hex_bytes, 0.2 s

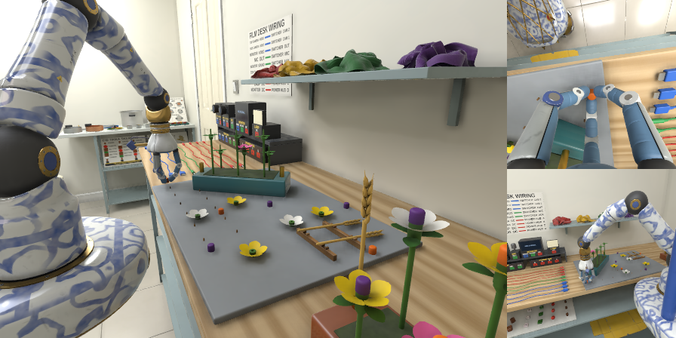R -291 283 906, 0 100 -1, 24 0 97, 9, tips 0 -12 146, 11 6 146, -12 7 146. Base. Camera 323, -1 28 96, 100 3 0

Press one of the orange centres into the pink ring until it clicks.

7398EC6A180D7F48B3FFF800800800800800800800800800800800800
